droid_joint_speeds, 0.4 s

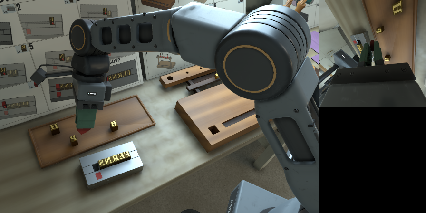R joints 13 42 80 25 74 -63, 563 -36 863, -13 45 -89, 61 -67 -42, 10. Torso joints 405. Camera 332 273 1389, 14 -63 -76, -91 -39 15

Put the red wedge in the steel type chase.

[-0.07, 0.04, -0.07, -0.14, 0.17, 0.72, 0.92, 0.000]
